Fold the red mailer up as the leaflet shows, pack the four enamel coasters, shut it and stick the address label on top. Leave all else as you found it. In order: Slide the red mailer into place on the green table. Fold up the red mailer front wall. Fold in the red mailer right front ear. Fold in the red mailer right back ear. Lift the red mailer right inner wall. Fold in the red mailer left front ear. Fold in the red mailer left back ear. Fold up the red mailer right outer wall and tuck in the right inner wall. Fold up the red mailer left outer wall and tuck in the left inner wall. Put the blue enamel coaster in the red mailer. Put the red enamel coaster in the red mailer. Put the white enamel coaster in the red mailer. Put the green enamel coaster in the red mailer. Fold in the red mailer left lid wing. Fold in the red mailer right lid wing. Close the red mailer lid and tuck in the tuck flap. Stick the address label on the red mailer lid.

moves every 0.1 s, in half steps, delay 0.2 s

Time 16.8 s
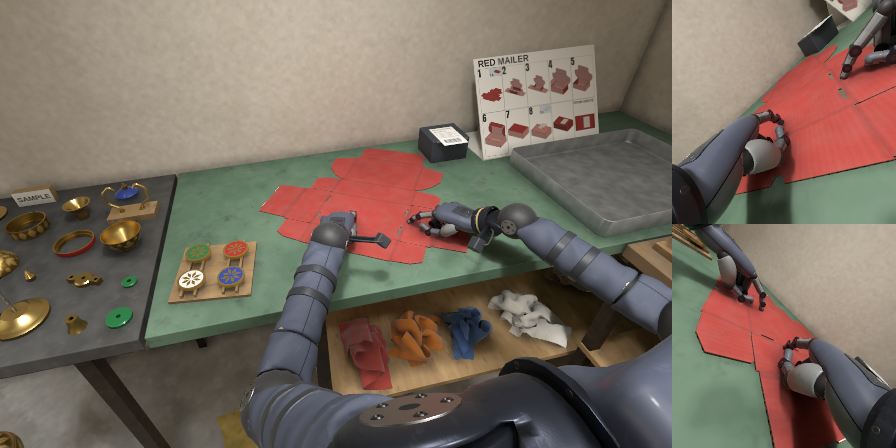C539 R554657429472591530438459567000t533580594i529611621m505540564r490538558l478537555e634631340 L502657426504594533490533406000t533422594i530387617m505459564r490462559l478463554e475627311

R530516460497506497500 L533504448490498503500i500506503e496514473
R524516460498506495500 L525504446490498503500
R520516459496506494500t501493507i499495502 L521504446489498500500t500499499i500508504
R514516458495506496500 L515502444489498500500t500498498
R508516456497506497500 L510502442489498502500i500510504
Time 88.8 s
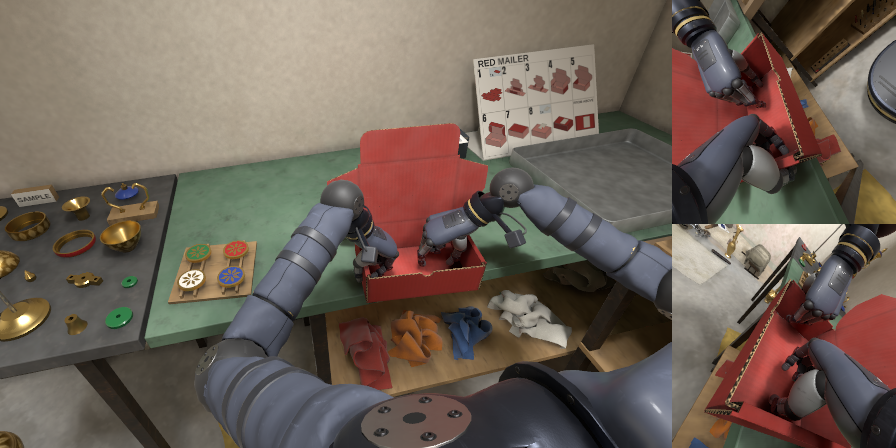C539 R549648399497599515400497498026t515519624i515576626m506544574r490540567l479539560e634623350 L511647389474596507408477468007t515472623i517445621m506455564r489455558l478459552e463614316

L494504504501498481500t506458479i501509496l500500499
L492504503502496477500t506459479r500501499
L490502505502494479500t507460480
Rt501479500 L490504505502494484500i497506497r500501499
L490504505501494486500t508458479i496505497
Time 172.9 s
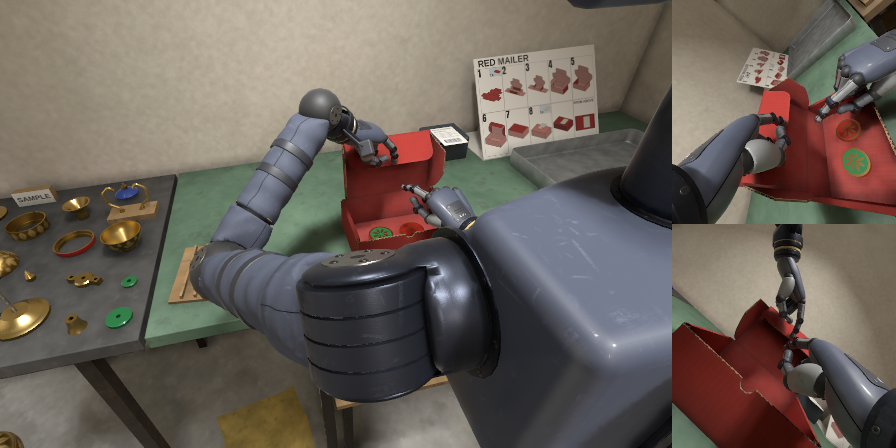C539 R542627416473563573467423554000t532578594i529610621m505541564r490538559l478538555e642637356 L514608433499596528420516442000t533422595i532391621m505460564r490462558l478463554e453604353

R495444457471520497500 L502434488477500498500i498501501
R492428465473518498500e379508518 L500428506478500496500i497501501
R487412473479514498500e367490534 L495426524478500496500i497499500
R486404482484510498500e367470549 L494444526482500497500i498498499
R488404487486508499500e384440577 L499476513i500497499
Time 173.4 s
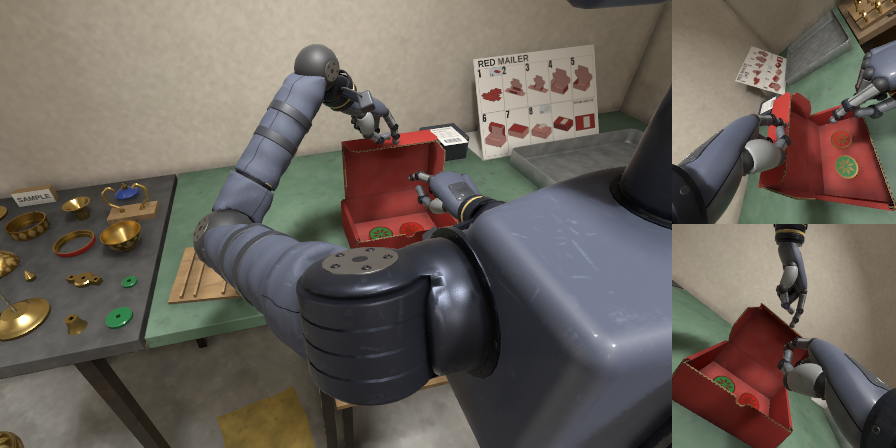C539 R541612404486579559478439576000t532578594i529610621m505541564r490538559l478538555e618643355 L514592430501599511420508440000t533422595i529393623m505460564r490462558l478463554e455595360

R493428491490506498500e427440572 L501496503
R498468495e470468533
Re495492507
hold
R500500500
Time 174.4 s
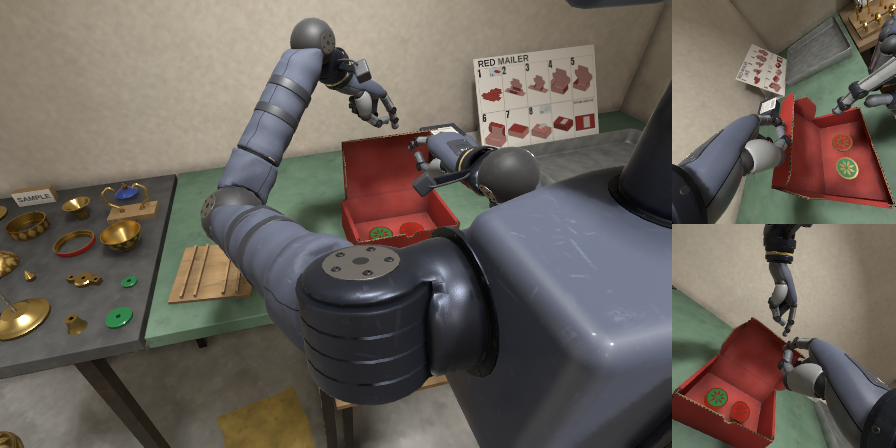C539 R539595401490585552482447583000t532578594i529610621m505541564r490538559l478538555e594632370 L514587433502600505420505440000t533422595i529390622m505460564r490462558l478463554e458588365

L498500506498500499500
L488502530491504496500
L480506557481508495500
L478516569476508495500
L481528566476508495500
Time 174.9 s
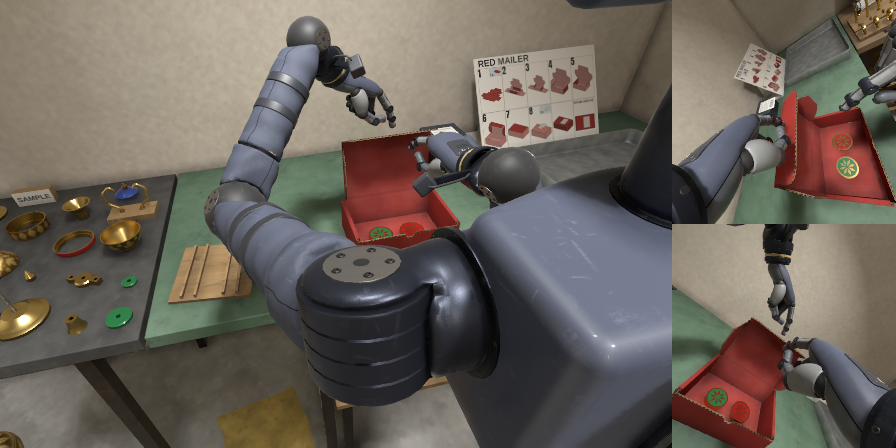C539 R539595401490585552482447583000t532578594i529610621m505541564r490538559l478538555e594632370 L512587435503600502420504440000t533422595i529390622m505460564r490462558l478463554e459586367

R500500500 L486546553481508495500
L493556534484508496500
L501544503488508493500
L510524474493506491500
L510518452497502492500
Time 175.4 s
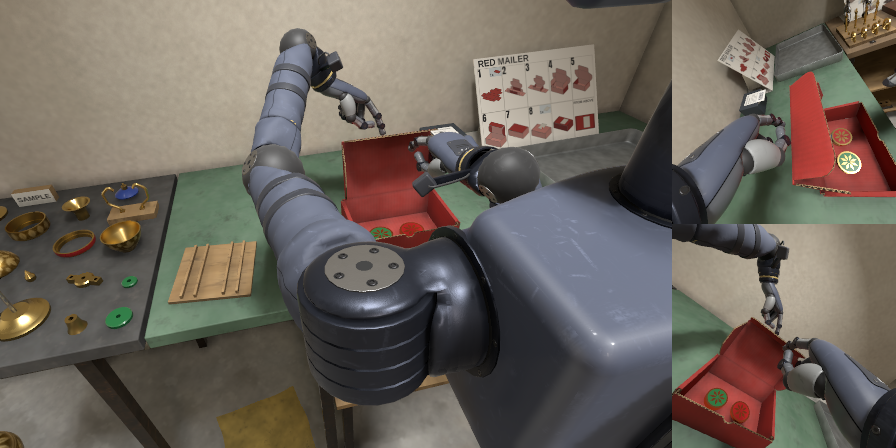C539 R539595402490585552482447583000t532578594i529610621m505541564r490538559l478538555e594632370 L509598450508597479415496448000t533422595i529390622m505460564r490462558l478463554e473577376

L508518441499500497500
L510528442
R500506500 L510540448
R499536508e535512499 L510552459
R498566516e560524489 L506562472t498501502
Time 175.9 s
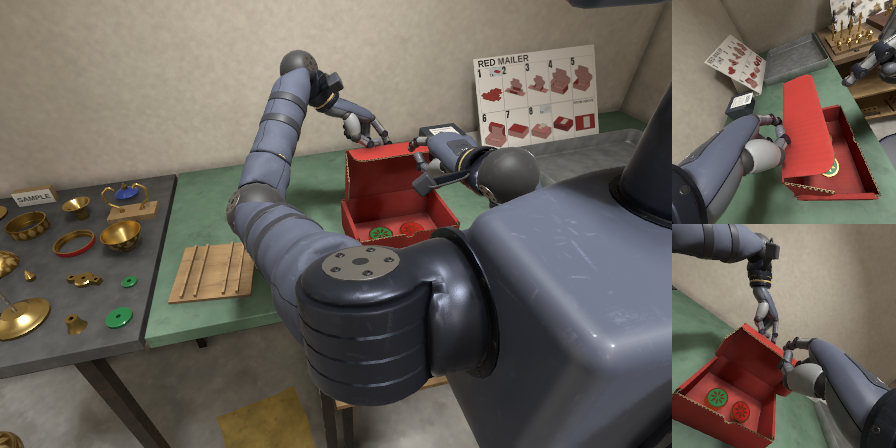C539 R539595401490585552482447583000t532578594i529610621m505541564r490538559l478538555e594632370 L511603436512597478414499449000t534421593i528389621m505460564r490462558l478463554e466589370

R499570519498498499500 L505554491
R501558515 L505546504492502505500t497503504i502505502
R501550513 Lt494504505
R501544515 L506544507t494504506i503507502
R499540519e533500502 L507544505493500508500i503507502
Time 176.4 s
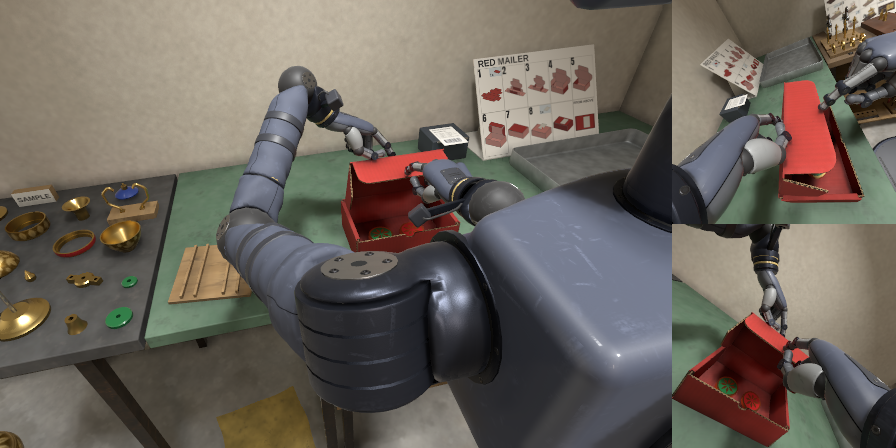C539 R539610402490585552481447582000t532578594i529610621m505541564r490538559l478538555e606637366 L512607430515596478414502450000t537420590i527386620m505460564r490462558l478463554e462597365

R499538525e531496510 Lt493503506i504508503
R496536533e522500504 L504544506t491503506i504508503
R494532536i500499501e515500499 Lt491503506i505508503
R492526542e509498504 Lt492503506i505509503
R493520545e506496507 Lt491503506i505510503
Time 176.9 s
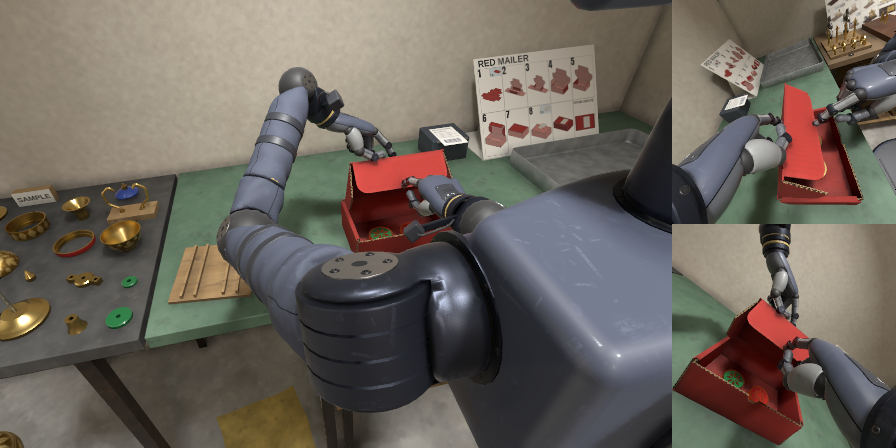C539 R538619406489584553481446582000t532578594i529610621m505541564r490538559l478538555e614638365 L513607429516596478414503449000t536421592i526387620m505460564r490462558l478463554e462597364

R496512533e502496505 Lt490503507i506510503
Re501498503 Lt490504507i506511503
Ri500502499 Lt489504507
L501544509i507511504
Lt488503507
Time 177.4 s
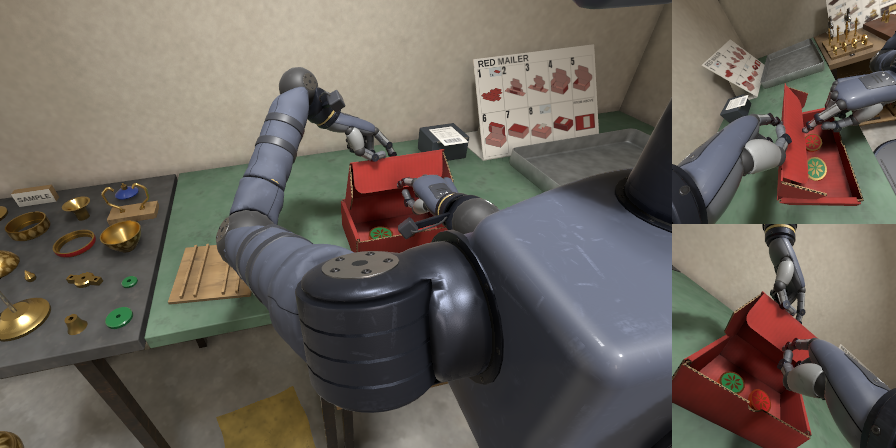C539 R537622412489584553481446582000t532578594i529608622m505541564r490538559l478538555e616637365 L513606429516596479414503449000t535422593i525388620m505460564r490462558l478463554e462598364

Ri499502499 L500532506i508511504
R500504506i499503499 L500510500490504509500t488503507i508512504
R502508501 L501508492493504508500
R502514490 L504518478502506507500t491504505i509511503
R504520478 L507524464508506507500t502501500e480520475
R505526472 L510530459510504508500t506498497
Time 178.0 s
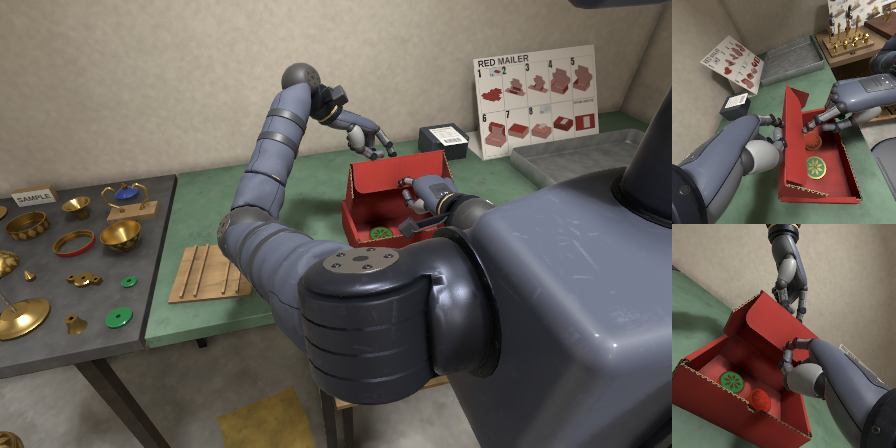C539 R537623413489585552481447582000t532578594i529610621m505541564r490538559l478538555e616638365 L513606429514596477415500448000t524423598i530391622m505460564r490462558l478463554e462597364

R505530476 L507530464512504507500t509498497
R504532478 L505530470513504505500t507498496i500507502
R505524482 L504524478509502504500
R501512492i500504498 Li498506501
Li498505501
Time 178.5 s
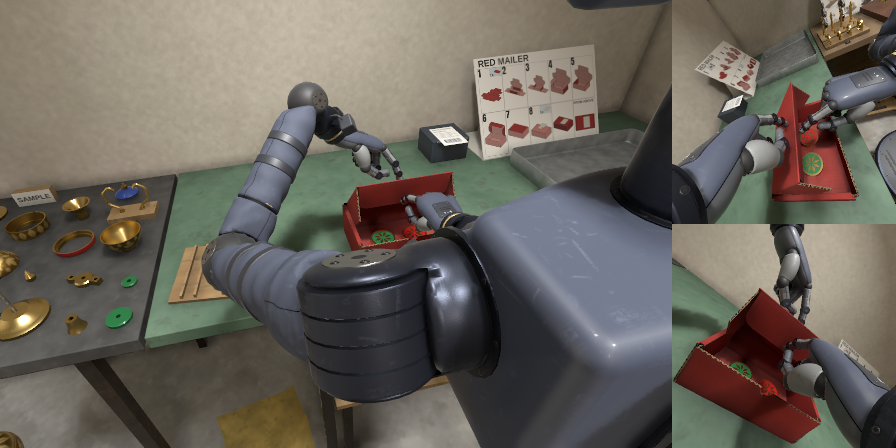C539 R538630406489585552481447582000t532578594i528609622m505541564r490538559l478538555e620641359 L515612420510599488414503450000t530423597i535394623m505460564r490462558l478463554e456604356

Ri501505498 Li498504501
Li498502501
Li498502500
Li499501500
R501504498 L499506497i499500500
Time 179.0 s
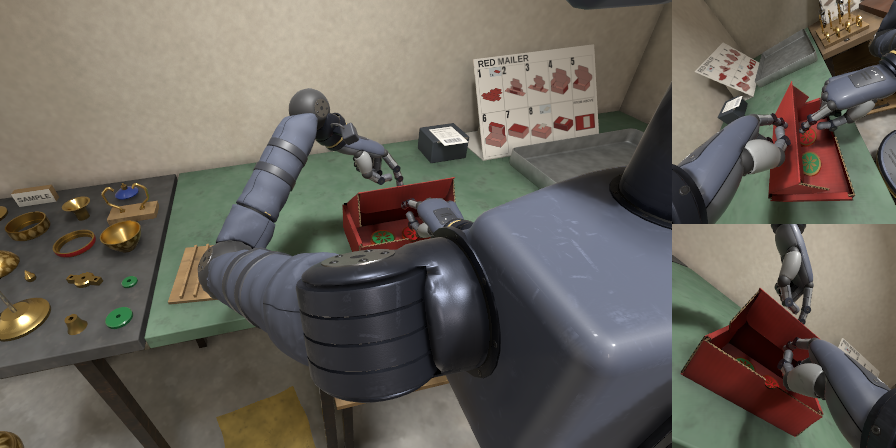C539 R539631405489585552481447583000t532578594i528610621m505541564r490538559l478538555e620641358 L515613419510599490414504450000t532422595i532395623m505460564r490462558l478463554e455605354

R506512485i502504499 L503514482503500503500i498501501
R509520471500498500500e521504485 L505520470505498504500i498501500
R508518469i501503499e518504486 L507522471i499500500
R506516472i501504498 L506524479502502501500
R505518476i500505498 L507526483502502501500i502500501
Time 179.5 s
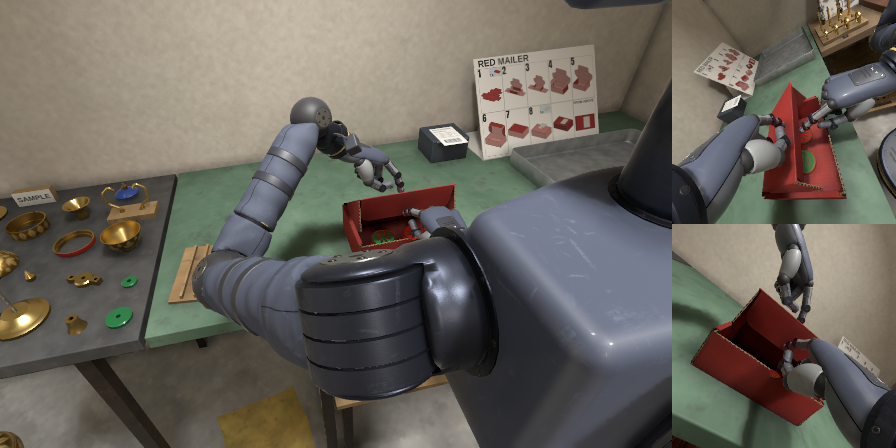C539 R540634401489585552480447582000t532578594i530611621m505541564r490538559l478538555e623642356 L516616415509599493414504449000t532422595i527392622m505460564r490462558l478463554e453607351

R504516480i500504498 L506526485i502501501
R504514484 L504524489i503500500
R504510489 L505522491
Ri500502499
Ri500501499 L503506499i503500500
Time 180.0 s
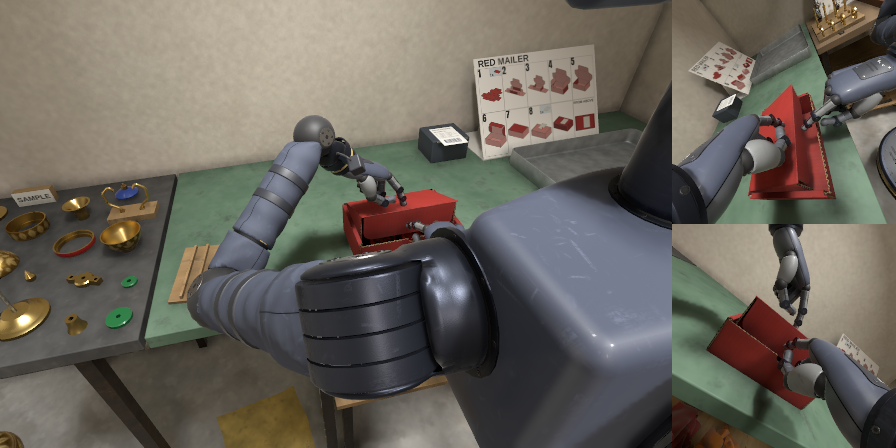C539 R541638395489585552480447582000t532578594i529612621m505541564r490538559l478538555e626643352 L517622411509599494414504449000t532422595i527391622m505460564r490462558l478463554e452611346

R500500500i500500499
hold
R500500500i499501499
Ri499500500
hold
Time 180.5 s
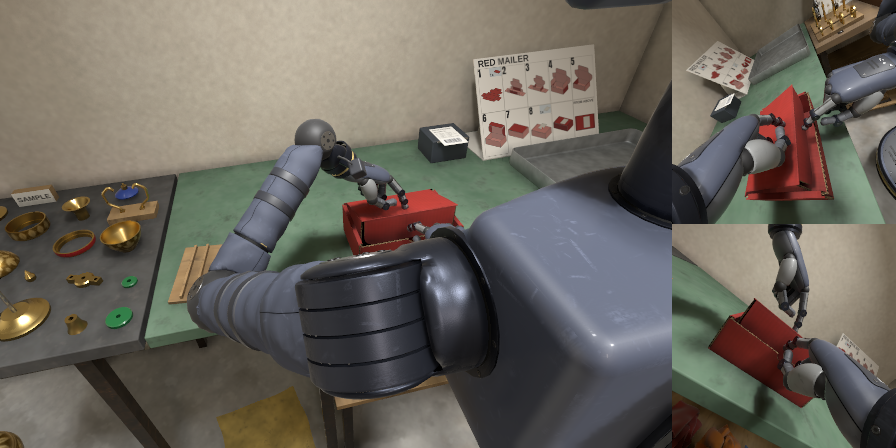C539 R541639395489585552480447582000t532578594i529610621m505541564r490538559l478538555e626643351 L517623411509599494414504449000t532422595i529391622m505460564r490462558l478463554e452612345

R502498501 Li501500500
R519478490499502502500i499500500
R540450481501504503500i499500500e511498500 L500502500
R549440506502508505500i500502500e516492513 L502514494
R552446544504510506500e524484527 L504528491
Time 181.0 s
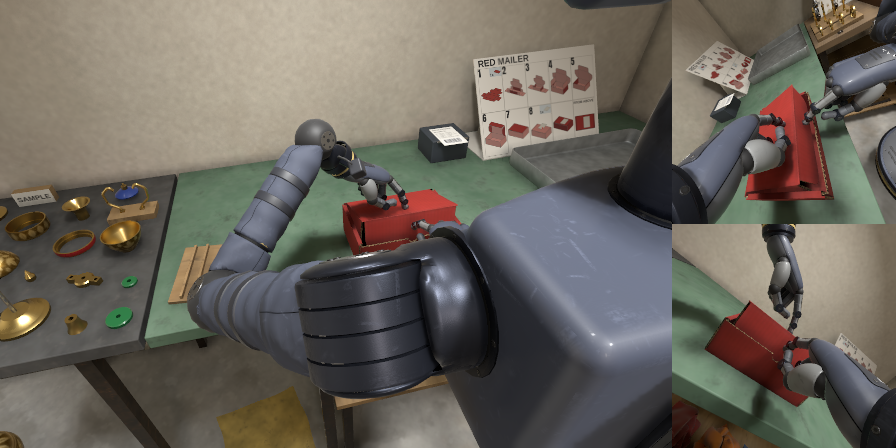C539 R544635393489585552481447582000t532578594i528609621m505541564r490538559l478538555e626643351 L517623411509599494414504449000t532422595i530390621m505460564r490462558l478463554e452612345

R552458572505508504500i501501500e540478535 L503538493
R551470584507506505500e553472535 L501538496
R550480588509504504500 L501534498
R548486592510502502500 L501530498i499500500
R544490592512500502500 L500522500
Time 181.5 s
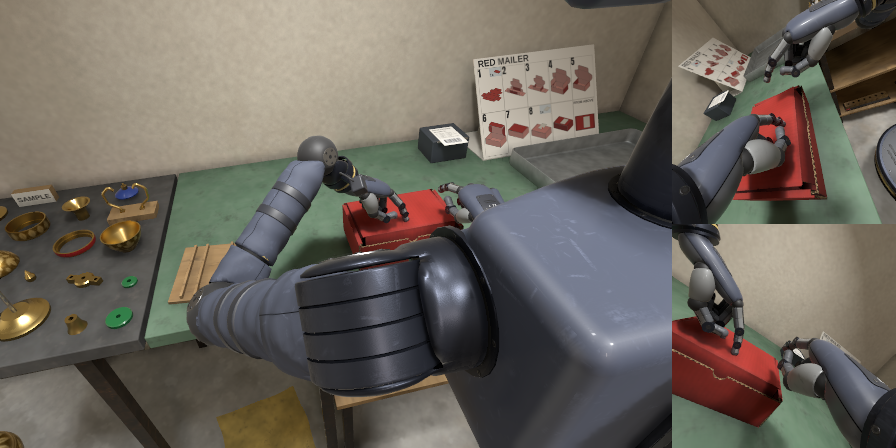C539 R558623409488581557489442581000t532578594i529610621m505541564r490538559l478538555e636638357 L518631409509599493414504449000t532422595i530390621m505460564r490462558l478463554e452615342

R539492592512500502500e555462519 L499514502
R537498594512500502500e546464520 L501512503i499500500
R536502595512500502500e537470514
R533508597513500501500e528476511 L501494503i498501500
R531512596513500499500e517480511 L499474502
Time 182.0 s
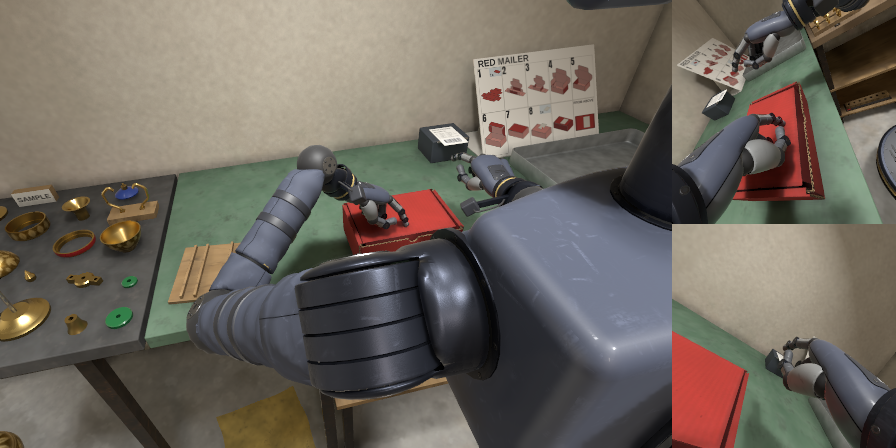C539 R570620434487575565490434574000t532578594i529610621m505541564r490538559l478538555e651628363 L518634409510599494414506449000t532422595i530390621m505460564r490462558l478463554e452617340

R530516595513500499500e506486511 L483452504502500505500
R525518596515500499500e498492512 L461438506509500504500i499501501
R521516596515500499500 L435450513519502501500
R521518596515500499500 L418472524527504502500i500501501
R523518597515500499500 L411486530529504503500
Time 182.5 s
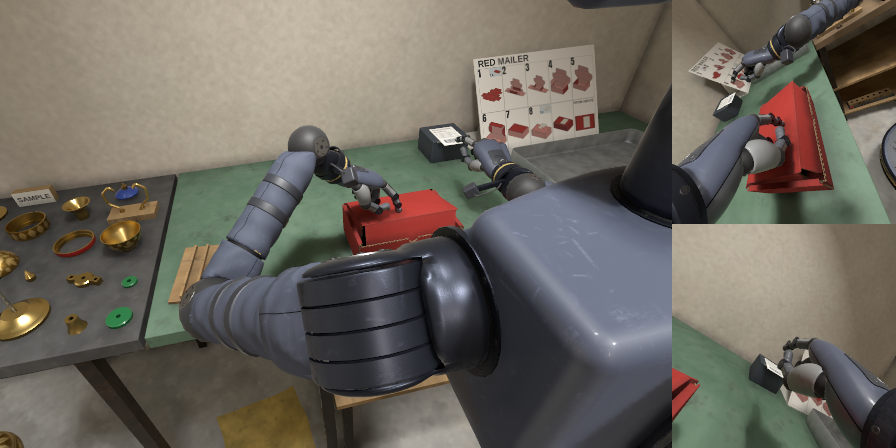C539 R578623459488567573490426566000t532578594i529610621m505541564r490538559l478538555e655623367 L514625410508600497414505450000t532422595i528390621m505460564r490462558l478463554e449613342

R527520596516500498500e468502522 L414488533532504502500i501500500
R529520597516500498500 L445492521523502502500
R527520592513500499500 L480498507
R515518560509500499500
R503510520
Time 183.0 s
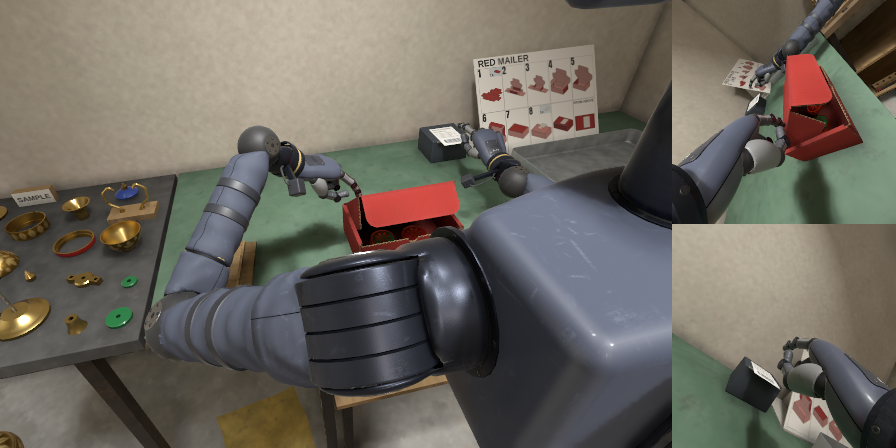C539 R586627489489555583489417554000t532578594i529610621m505541564r490538559l478538555e647624373 L492619418507597523412517455000t532422595i529391622m505460564r490462558l478463554e442610333

hold
R497500497
hold
hold
L502500501
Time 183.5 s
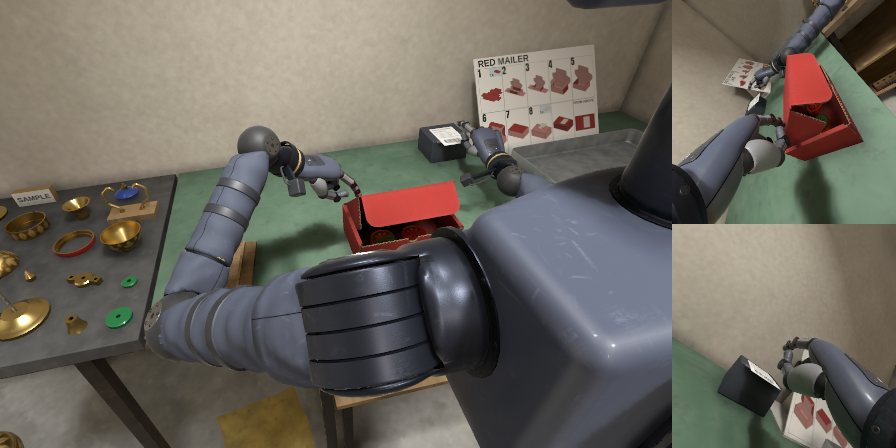C539 R588629495489553584489415552000t532578594i529610621m505541564r490538559l478538555e641625375 L492620418507597523412516455000t532422595i529391622m505460564r490462558l478463554e442610333

R500502500
hold
hold
R494474476491500501500e533480504 L502500501
R488450453483498500500e561460509
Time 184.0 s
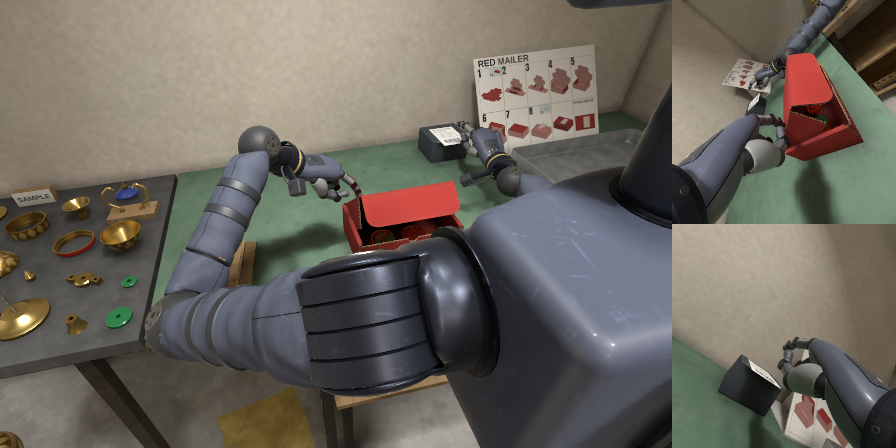C539 R588629495489553584489415552000t532578594i529610621m505541564r490538559l478538555e641625375 L492620419507597523412516455000t532422595i529391622m505460564r490462558l478463554e442610333

R486442441479498498500e564450512 L501498498
R484436431475498499500
R480434426472498500500
R475440420472498500500
R472450416476498501500
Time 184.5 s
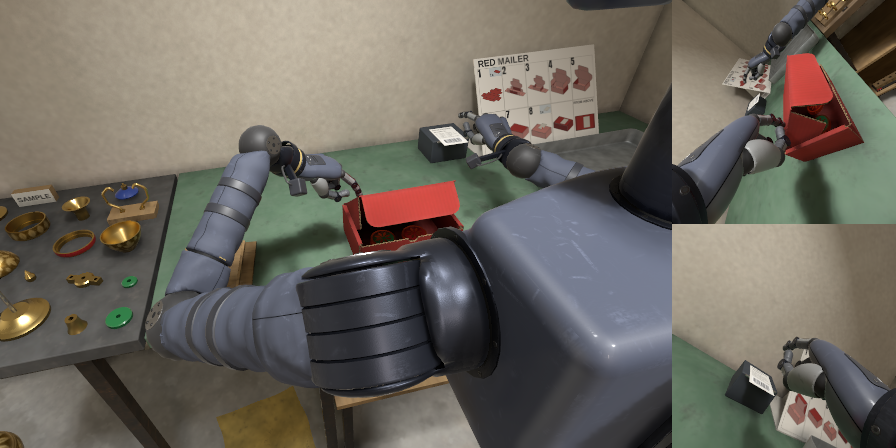C539 R584615480488567574488425566000t532578594i529610621m505541564r490538559l478538555e654615377 L493619419507597523412516455000t532422595i529391622m505460564r490462558l478463554e442610333

R465462413482500502500e498484512
R459472411487504501500e482498512
R452482408489506502500e466512515
R448486407490506503500
R449488405492506503500
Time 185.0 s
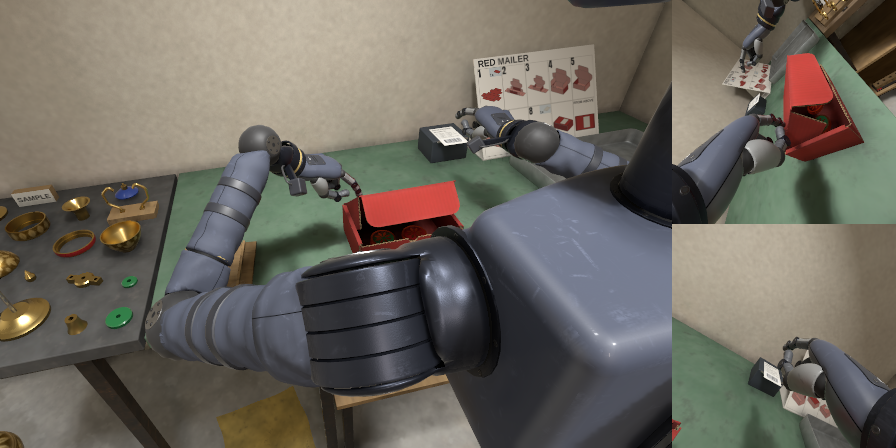C539 R574605455488579561490438578000t532578594i529610621m505541564r490538559l478538555e656609380 L493619419506597523412516455000t532422595i529391622m505460564r490462558l478463554e442610333

R451490406493506502500 L506498500498500499500
R451492406495504502500 L523492501490500498500
R449494405496502500500e423520515 L538488502481498499500
R451502404494500500500e420518512 L546486503477498499500
R453506405e419520505 L549486502477498498500
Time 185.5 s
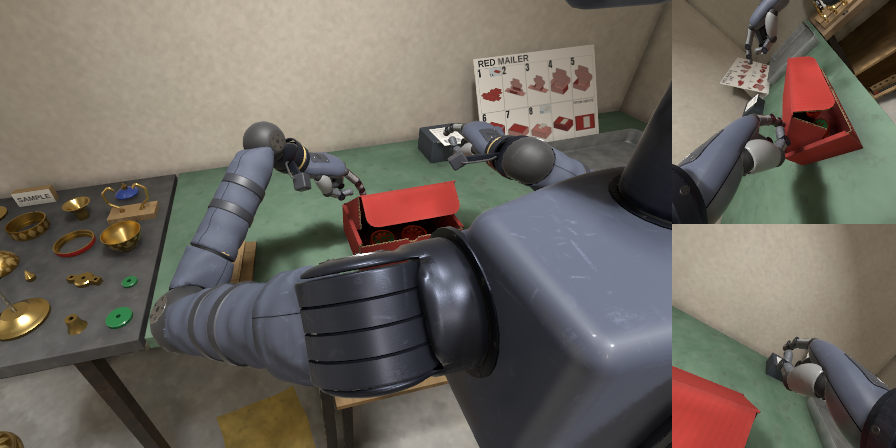C539 R560603428489582556494443582000t532578594i529610621m505541564r490538559l478538555e640616384 L496619418507598517412515454000t532422595i529391622m505460564r490462558l478463554e443610335

R453510405496498499500e411542480 L551486501477496498500
R453516407497496497500e398580432 L556486498479496498500
R455526407498494495500e407590404 L560486495479498498500
R461542418500492496500e443574403 L552488494481498499500
R474568440500488494500e506560408 L529492498
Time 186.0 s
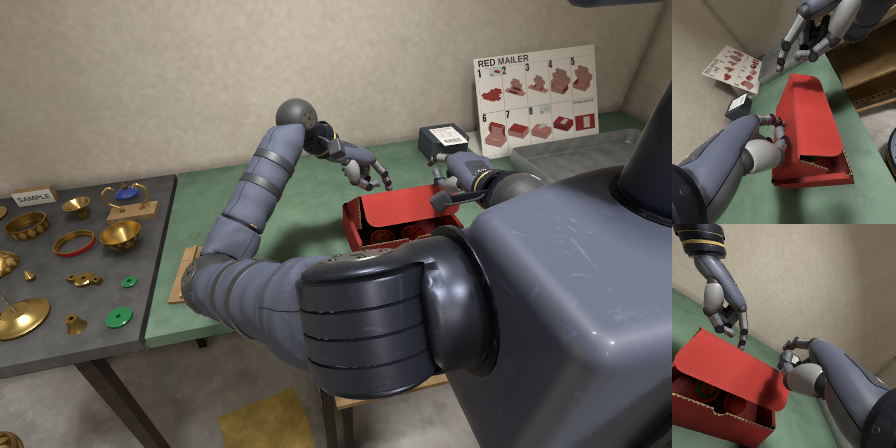C539 R547607402489584552490447584000t532578594i529610621m505541564r490538559l478538555e617628379 L511615418508600496414505450000t532422595i529391622m505460564r490462558l478463554e450606348

R487584467500488494500 L509498499498500499500
R494570493501492496500 L501502498
R498550512 L501504498
R496538520 L501506498503500499500
R495534524 L501506496
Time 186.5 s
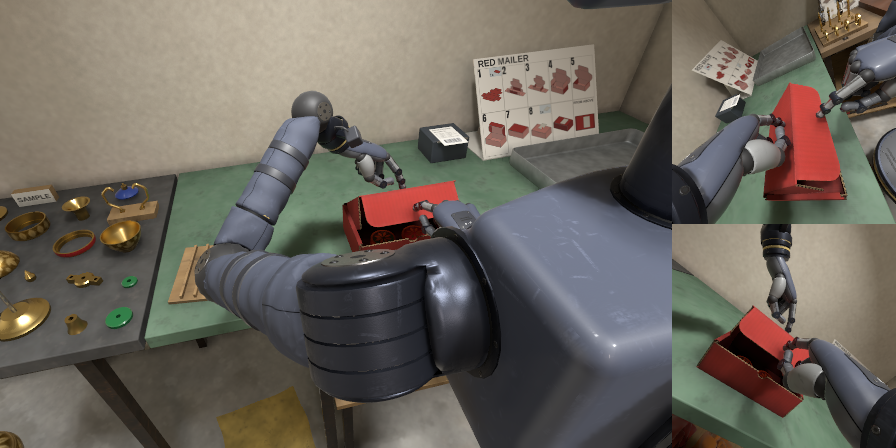C539 R542624391489585552480447582000t532578594i529610621m505541564r490538559l478538555e618641359 L516614417509599489414502449000t532422595i529390622m505460564r490462558l478463554e454606353

R495530524 L500506496504500501500
R496528522 L500508494
R498526512i500500501 L504514489504500501500
R499526502e511498498 L506520485
R502522494 L504522484
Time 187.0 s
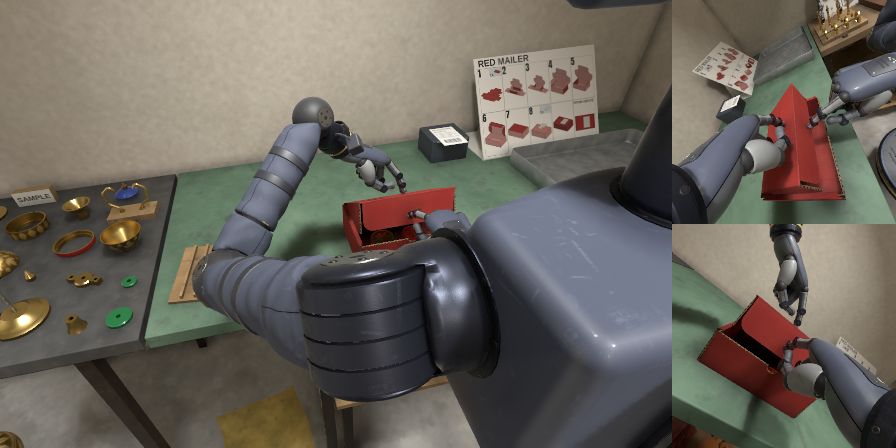C539 R541633397489585552480447582000t532578594i529610621m505541564r490538559l478538555e624641357 L516616415508599492414503449000t532422595i529390622m505460564r490462558l478463554e453607351

R504516491i500501499 L504524489
R502514490i500501499 L504526489
R501512492 L504522489
R500508494 L502514494
Ri500503499
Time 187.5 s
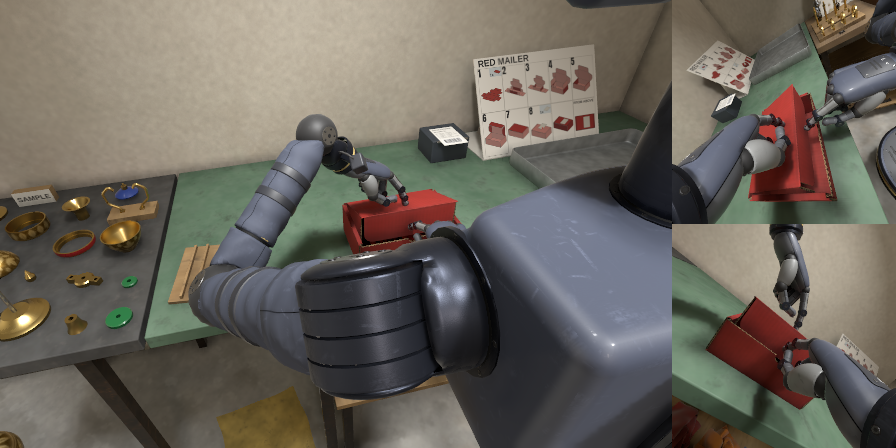C539 R541638395489585552480447582000t532578594i529608622m505541564r490538559l478538555e627641356 L517622412508599493414504449000t532422595i528390622m505460564r490462558l478463554e452611347

Li501500499
Ri500504499
R505490498i500504498
R521468485i500504498 Li501501500
R538450480 L501504496i501499500
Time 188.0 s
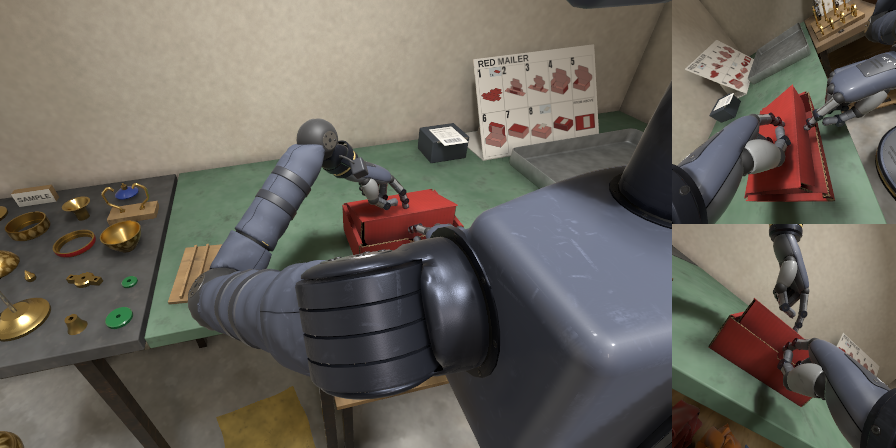C539 R541639394489585552480447582000t532578594i529609622m505541564r490538559l478538555e627642355 L518623411508599493414504449000t532422595i528390621m505460564r490462558l478463554e452611346

R548448504i500501500e523488518 L502518488
R546458524i500499501e533482526 L504532480
R529480520i500498501e522488515 L505534482i501502501
L502530488i501502501
L499528491i501502502
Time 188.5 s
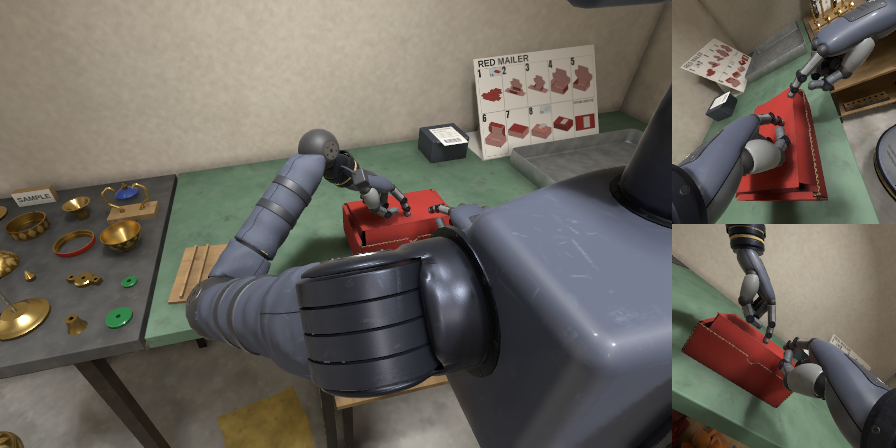C539 R552627395488585552480447582000t532578594i529611621m505541564r490538559l478538555e632639357 L518628409508599493414504449000t532422595i529388620m505460564r490462558l478463554e451613343

R498498499 L498526493i500503502
L499522497
R500500500 L500516500i500501500
L500512500
hold
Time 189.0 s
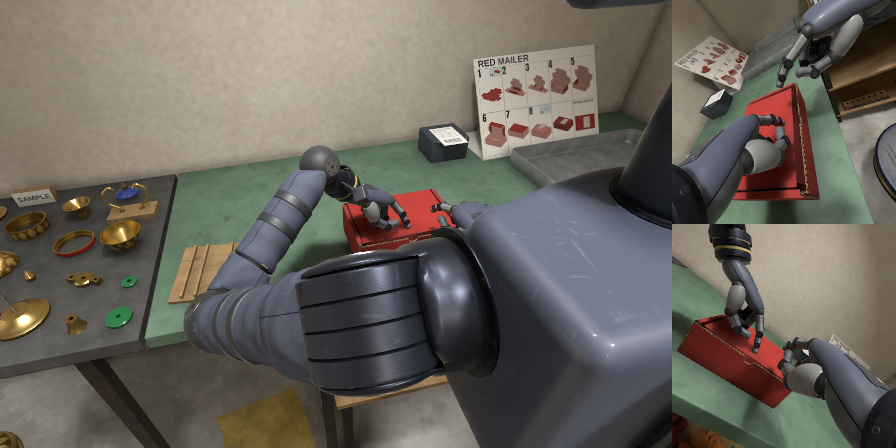C539 R552627395489585552480447582000t532578594i529610621m505541564r490538559l478538555e633639358 L518634407509599494414504449000t532422595i530388621m505460564r490462558l478463554e451616340

Li499504501
Li499505502
Li499506502
Li499506502
R501500503 Li498507502
Li498507503
hold
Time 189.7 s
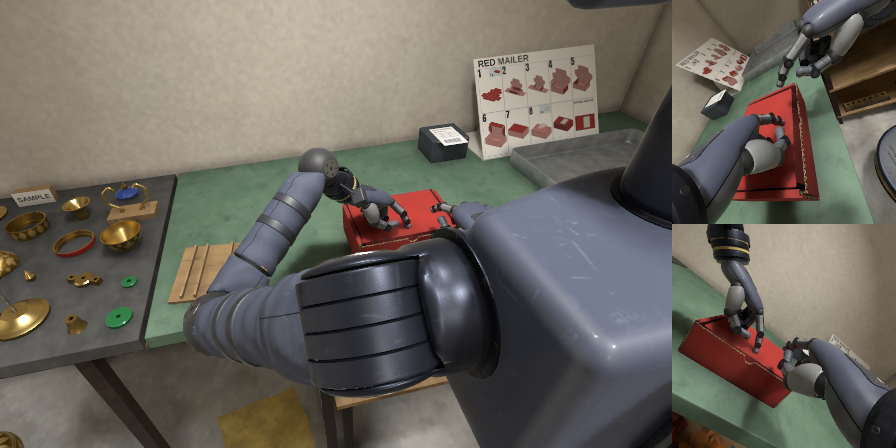C539 R552627395489585552480447582000t532578594i529610621m505541564r490538559l478538555e633639358 L518634407510599494414506449000t532422595i530388620m505460564r490462558l478463554e451617339

hold
L500512496i498507503
L501514492i498508503
L503514486
R502500501 L505514482i500509503
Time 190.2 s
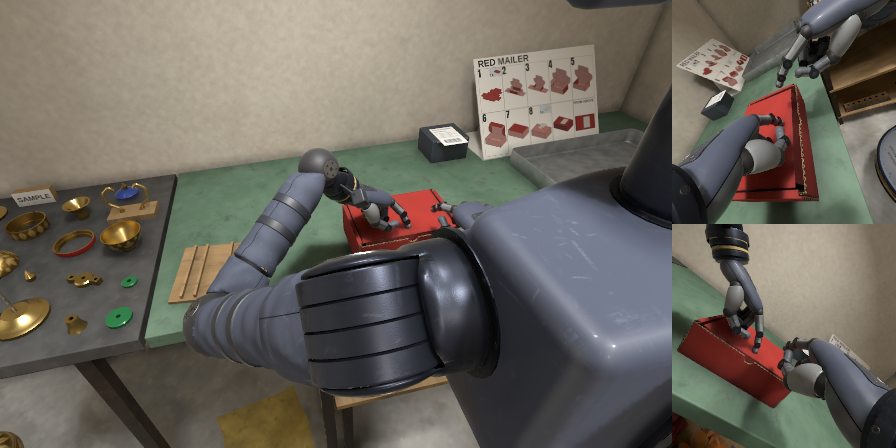C539 R552627395489585552480447582000t532578594i529610621m505541564r490538559l478538555e633639358 L518634406511599494414506449000t532422595i528388621m505460564r490462558l478463554e451617339

hold
Li502510503
Li502511504
L502512494i503512504
L500510494i503513504
L500500494i503513504
L500486496i503514504
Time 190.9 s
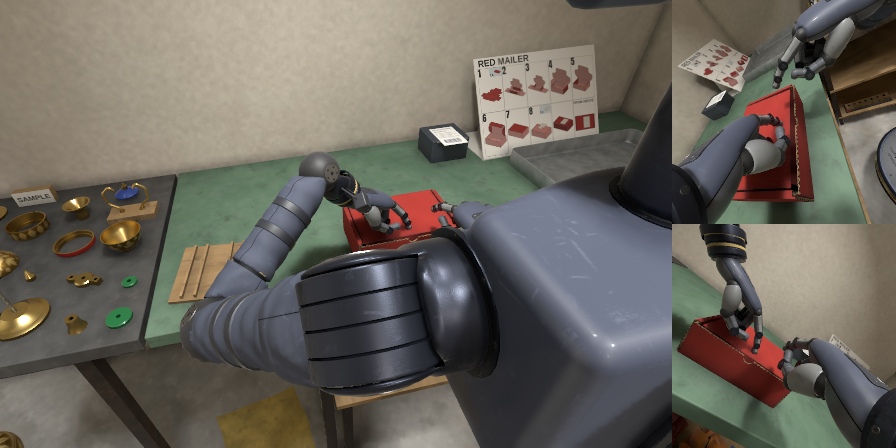C539 R552627395489585552480447582000t532578594i529610621m505541564r490538559l478538555e633639358 L519634405511599495415507448000t532422595i525387620m505460564r490462558l478463554e450618337

L499472502i503511503
L501464509i502507502
L501476509i501493498
Li499490497
L500498500i499490497
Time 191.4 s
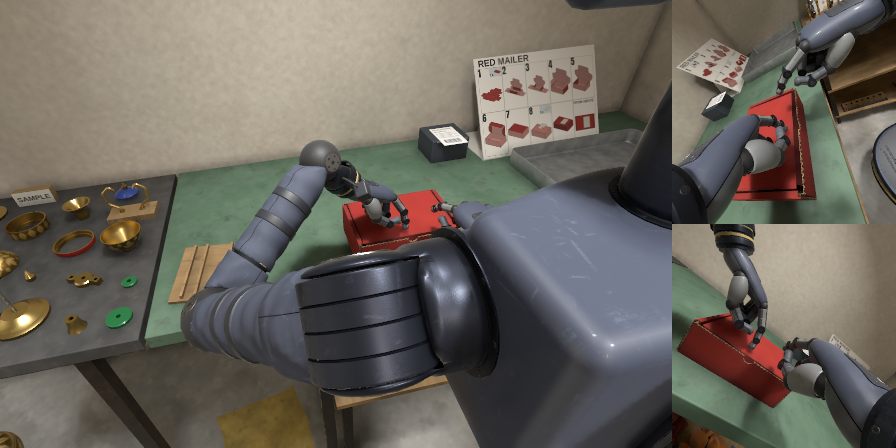C539 R552627395489585552480447582000t532578594i529610621m505541564r490538559l478538555e633639358 L519629405509599493414504449000t532422595i530401624m505460564r490462558l478463554e450615340

hold
hold
R500500500
R511496521502502501500 L484488507502500501500
R528492560507504505500 L454466519506502500500
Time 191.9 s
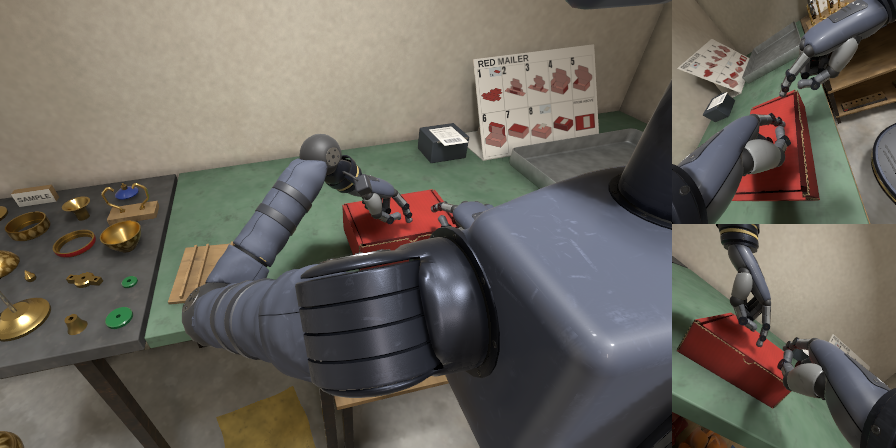C539 R552627395489585552480447582000t532578594i529610621m505541564r490538559l478538555e633639358 L519628405508599493414503449000t532422595i529391621m505460564r490462558l478463554e450614341

R541488589510504506500e565464525 L430458531515502499500
R543488598511504504500e567458526 L420472535525502501500
R546490597511506504500e559460519 L417486536532504502500
R545490595510506506500e555462513 L418490535533506502500
R542492596512504507500e547464512 L438492527527504502500
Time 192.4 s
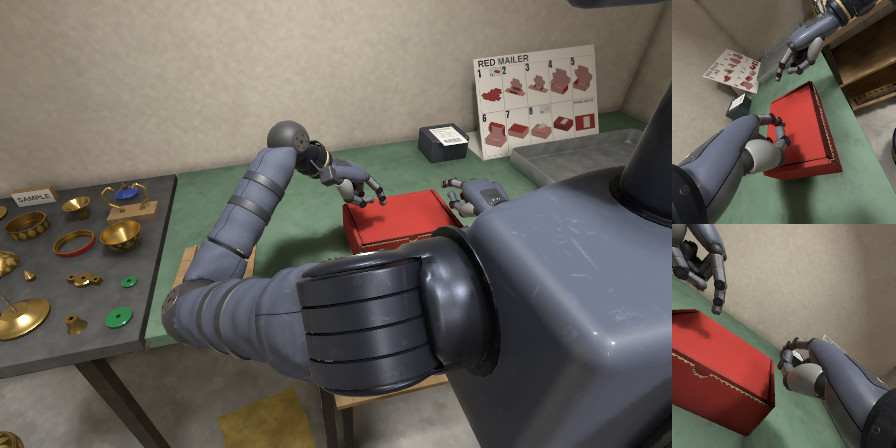C539 R562624415488580559485440579000t532578594i529610621m505541564r490538559l478538555e645632362 L503620413508599508413510451000t532422595i529391621m505460564r490462558l478463554e445610339

R541498600513504505500e539468511 L472498513
R538506601512504502500
R532508600514502501500 L502500501
R528514599515500499500
R526516598515500499500e499490514
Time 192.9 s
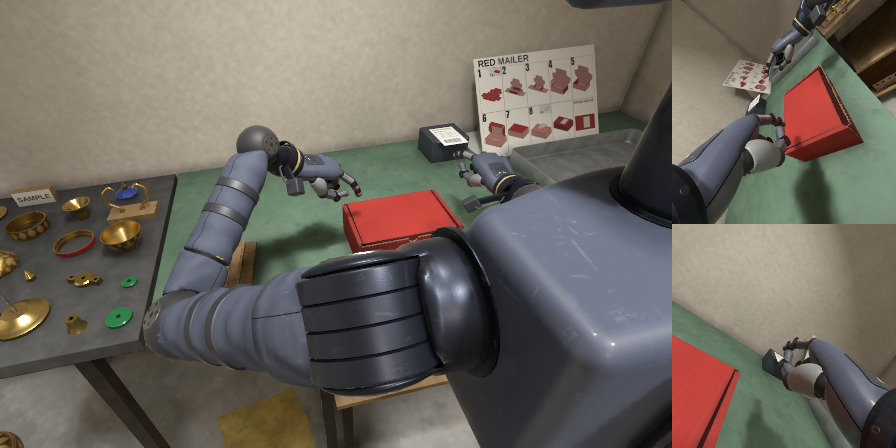C539 R573623443487573567490431572000t532578594i529610621m505541564r490538559l478538555e656623366 L492619419508597522412517456000t532422595i529391621m505460564r490462558l478463554e441609333

R526516600515500499500e491492518
R525518602515500499500e479498520
R523516601515500499500e470502521
R523514601516500498500e463504524
R524512599516500498500e455506528
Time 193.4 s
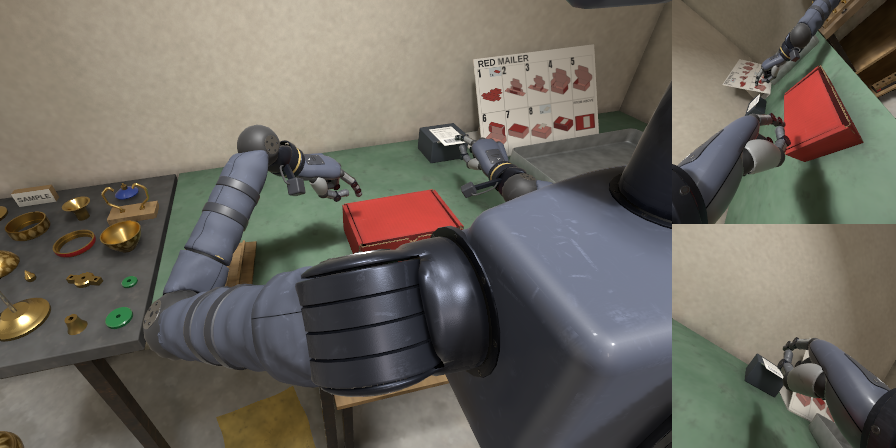C539 R580627469488564576490423563000t532578594i529610621m505541564r490538559l478538555e655621370 L492619418507597522412517456000t532422595i529391621m505460564r490462558l478463554e441609333

R524510599515500499500e445506530
R516510575511500500500e452504524
R504506534e474502511
R498502506503500499500e492502503
hold
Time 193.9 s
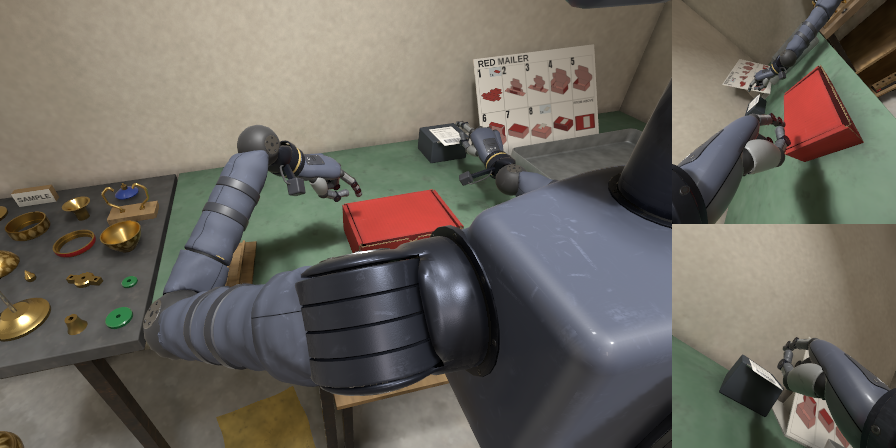C539 R587629495489554584489416553000t532578594i529610621m505541564r490538559l478538555e643621378 L493619419507597522412517456000t532422595i529391621m505460564r490462558l478463554e441609333

R499500497
hold
hold
Rt500493509i499499501m500499504
Rt498473524i498498502m500498521r500500501
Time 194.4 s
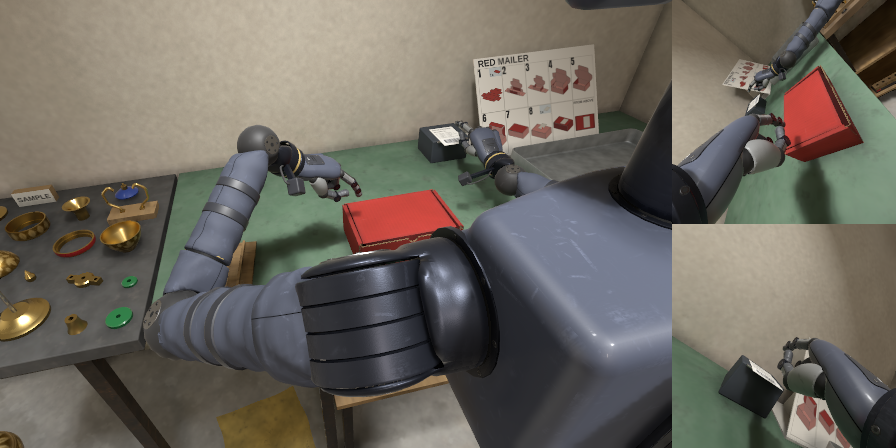C539 R587629496489553584489415552000t532578594i529610621m505541564r490538559l478538555e643621378 L492619418507597522412517456000t532422595i529391621m505460564r490462558l478463554e441609333

Rt490436532i496497502m500526552r500500502l500500501
Rt487425522i496496502m501559555r500501505l501500502
Rt485436506m501559537r500501504l501501504
Rt490463496m501541510
Rm500520500r500501501
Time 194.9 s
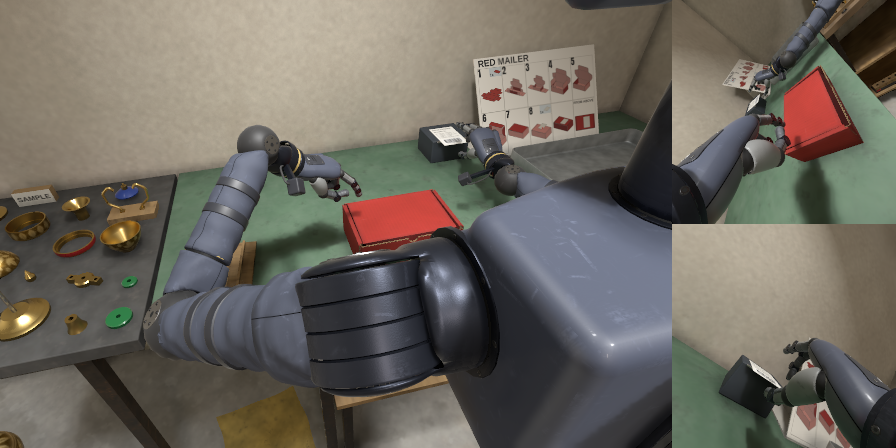C539 R587630496489553584489415552063t522513628i524607624m506575622r490538562l479538556e643621378 L493619418507597522412517456000t532422595i529391621m505460564r490462558l478463554e441609333

Rm500510500r500501501
Rl500501501
Rr500501501
R500504506t500508501i500488501m500491500r500501502l500500501
R497510518t500511501i500484501m500488500
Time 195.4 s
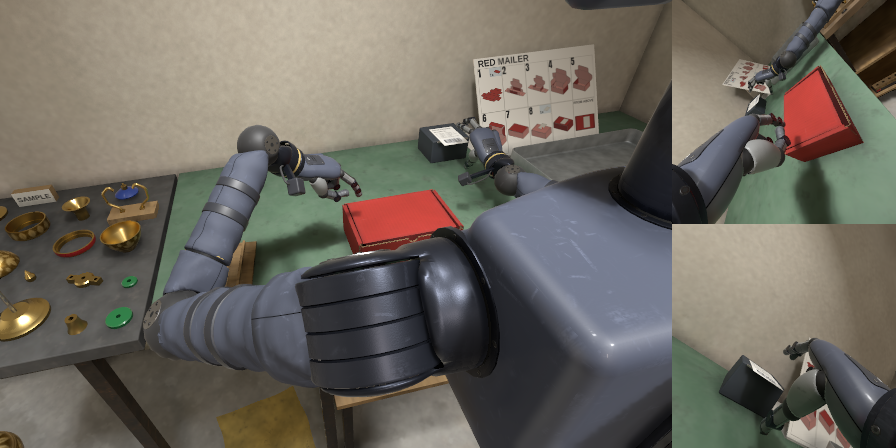C539 R587630496489553584489415552096t515488623i524606624m506606625r491539565l479539559e643621378 L493619418507597522412517456000t532422595i529391621m505460564r490462558l478463554e441609333

R494512528t500513501i500486501m500489500
R493514529t500513500i500488500m500488500
R492510531t500513500i500488500m500488500
R494506532t500513500i500489500m500488500
R494500532t500512500i500489500m500488500
